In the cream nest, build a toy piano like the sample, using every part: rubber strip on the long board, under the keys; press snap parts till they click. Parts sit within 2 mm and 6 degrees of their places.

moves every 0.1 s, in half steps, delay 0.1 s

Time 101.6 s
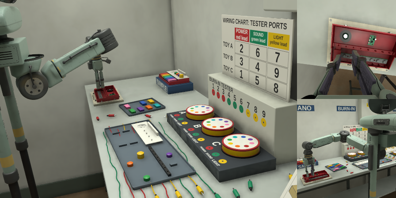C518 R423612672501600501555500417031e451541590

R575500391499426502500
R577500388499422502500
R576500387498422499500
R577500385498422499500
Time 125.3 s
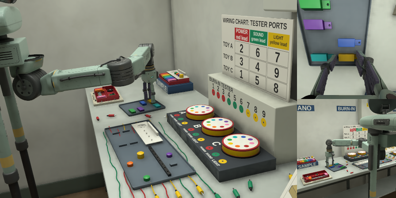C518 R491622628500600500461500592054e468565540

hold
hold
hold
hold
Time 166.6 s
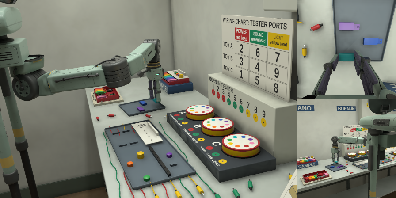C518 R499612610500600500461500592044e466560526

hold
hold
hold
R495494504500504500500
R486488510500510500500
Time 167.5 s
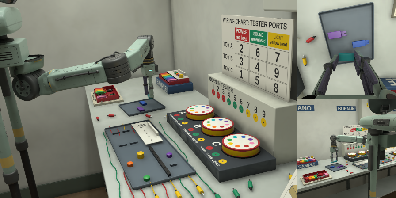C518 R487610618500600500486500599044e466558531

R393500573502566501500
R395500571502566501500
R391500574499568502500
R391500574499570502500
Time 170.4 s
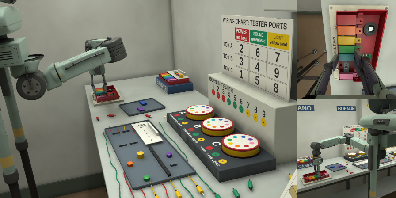C518 R420616663500600500596500526044e459549581

hold
hold
R500502500500500500515
R500500500500500500505
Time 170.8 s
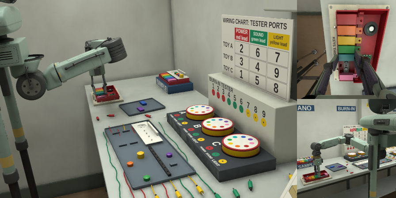C518 R420616663501600500596499526047e458550581

hold
hold
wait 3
R500490500
R500480500500500500505
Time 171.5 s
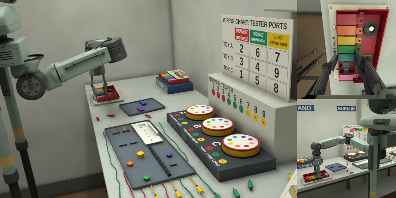C518 R420615663500600500596500526049e458549581

R504480498500496500500
R513488492500490500500
R537496477500472500500
R562500462500452500500
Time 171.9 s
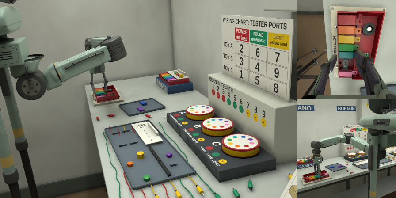C518 R423612661501600500594499535054e460548578

R587500445500432500500
R604500435499418502500
R611500427499412502500
R610500429500410500500
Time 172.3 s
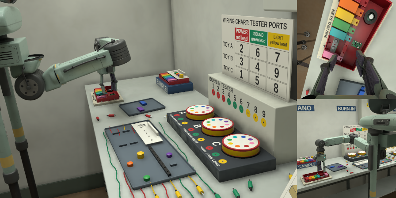C518 R443613648499600500562500578054e466552560

R614500427499408497500
R612502426498408499500
R610500429498410499500
R605500433498414499500
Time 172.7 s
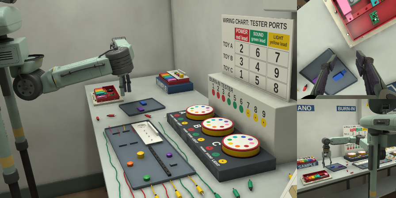C518 R464613635500600500510500599054e468557543

R587502442498428499500
R565504457498446499500
R538512475500468500500
R518518491500484500500
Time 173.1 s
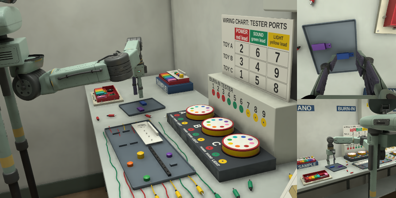C518 R481613624499600500463500593054e467560535

R504514498
R500506500
hold
hold
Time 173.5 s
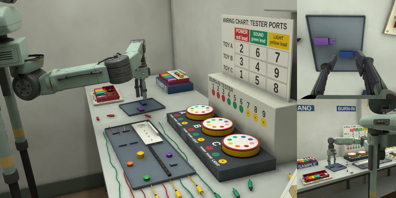C518 R481615624500600500461500592054e467560535

hold
R500510500
R500520500
R500526500
R500524500
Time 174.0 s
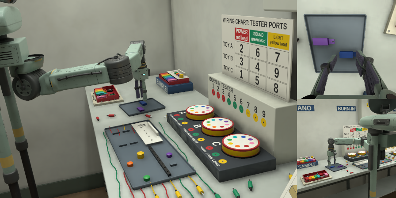C518 R481618624500600500461500592054e468562534

R500518500
R500510500
R500504500
R500502500
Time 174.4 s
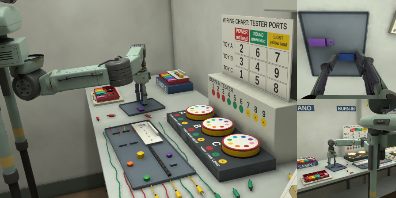C518 R481621624500600500461500592054e468563534

R500500500501500498485
hold
hold
hold
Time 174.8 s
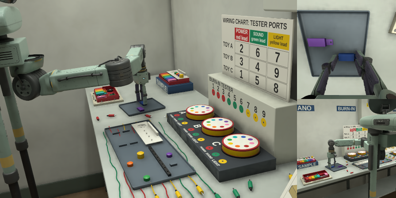C518 R481621624500600500461500592045e468563534

hold
hold
R500500500500500500494
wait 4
R500484500
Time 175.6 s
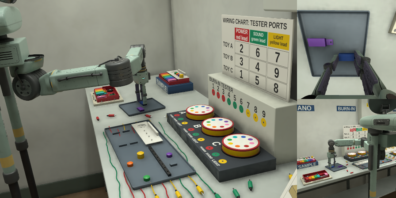C518 R481621624500600500461500592044e468563534

R500468500
R500456500
R500456500
R500470500
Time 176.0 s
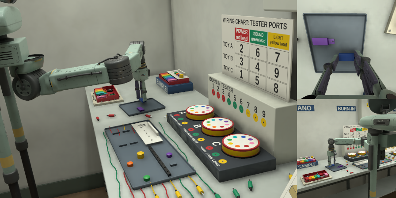C518 R481615624500600501461500592044e467559534

hold
R500500500
hold
R499498502499502502500
R493492503500506500500
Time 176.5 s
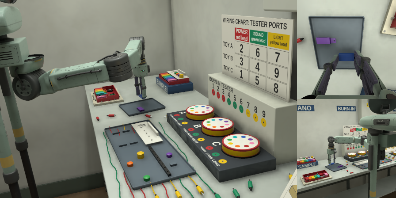C518 R482612624500600500461500592044e467559535

R484488509500514500500
R458490523500534500500
R433496539500554500500
R410498553500574500500
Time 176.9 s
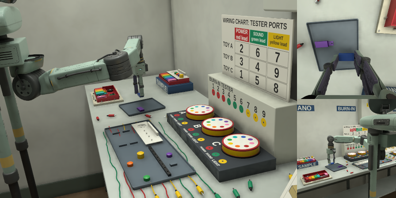C518 R476610627500600500477500597044e467556538

R395500560500586500500e500486560
R387500564500592500500
R388500563502592501500
R388500563502594501500
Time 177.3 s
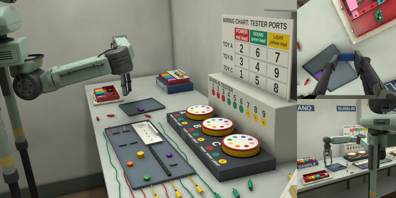C518 R451610641501600500544500590044e467552552

R388500563501594503500
R394500561502590501500
R401500554502584501500
R422498544502566501500
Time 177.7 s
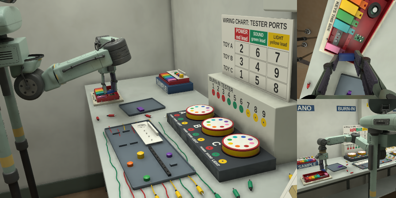C518 R431610652501600500586500551044e462547569

R449500529502544501500
R476506515502524501500
R489510505
R497508501
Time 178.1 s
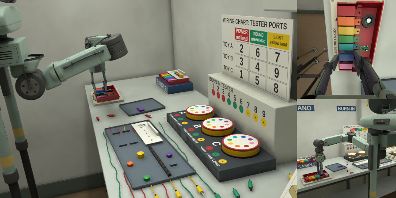C518 R422611657500600500597500525044e460546575

hold
hold
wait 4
R502504501
R502508501
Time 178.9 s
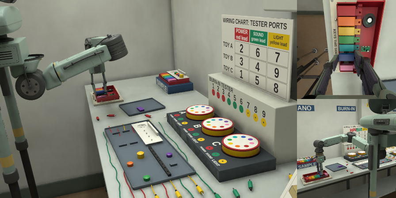C518 R422612657500600500597500526044e460546575

R502512501
R500514500
R498516499
R500514500
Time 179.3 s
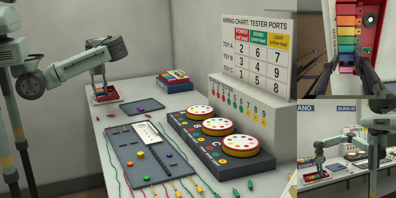C518 R422615657500600500597500526044e460547575

R500510500
R500506500
hold
hold
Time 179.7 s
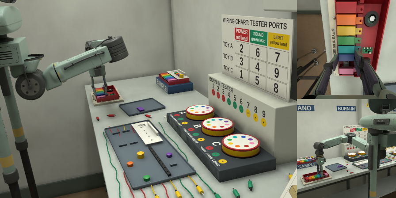C518 R422616657500600501597499526044e460548575

R500502500499500502515
R500500500499500502505
hold
hold
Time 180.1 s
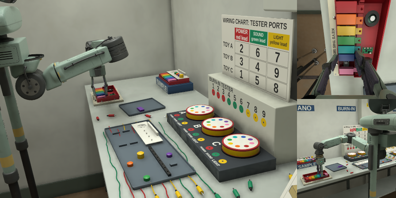C518 R422616657500600500597500526049e460548576

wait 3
R500488500
R500480500500498500505
R506480494500494500500
R514490486500488500500
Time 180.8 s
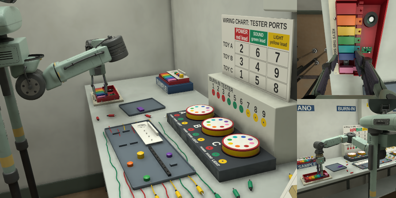C518 R422613657500600500596500527053e460547575

R539498463500468500500
R563500438500446500500
R583500419500428500500
R596500407500418500500
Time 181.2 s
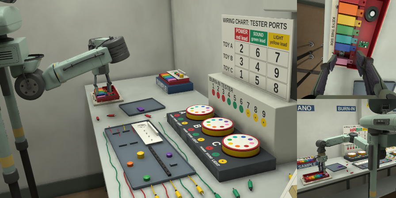C518 R434613645500600500581500558054e465549560

R601500404498416499500
R600500401498414499500
R601500399498410499500
R599500402498412499500
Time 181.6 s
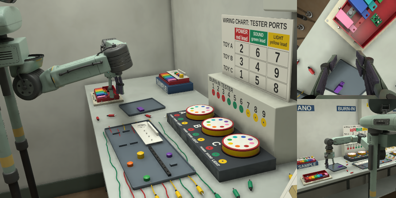C518 R452612628500600501540499592054e467554535

R598500404498414499500
R596500407498416499500
R582502420498428499500
R563504438498444499500
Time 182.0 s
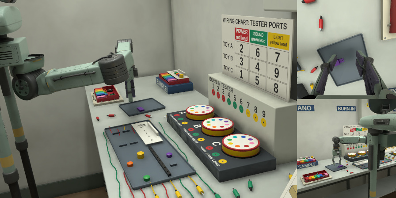C518 R472612608500600501481499598054e463559517

R539512463498466499500
R517518485498484499500
R505516496
hold
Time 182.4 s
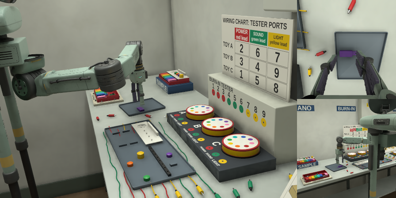C518 R479615601500600500460500592054e462561513

hold
hold
hold
R500510500500502500500
R502520501
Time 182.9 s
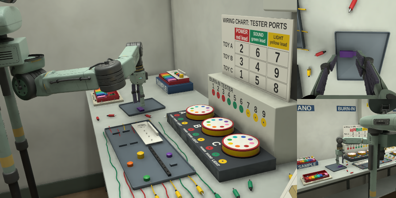C518 R479617601500600500461500592054e462561513

R502526501500502500500
R500524500
R498520499
R500512500
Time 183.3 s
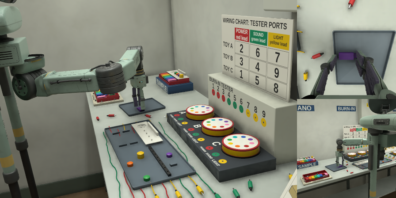C518 R479621601500600500461500592054e462564513

hold
hold
R500500500500500500485
hold
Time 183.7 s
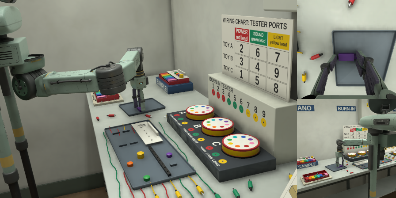C518 R479621602500600500461500592050e462564513

hold
hold
hold
hold
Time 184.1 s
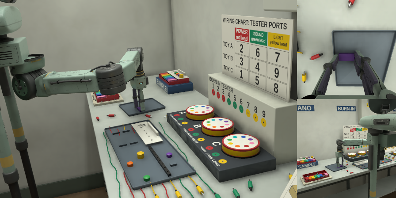C518 R479621602500600500461500592044e462564513

R500500500500500500494
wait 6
R500484500
R500468500
R500456500
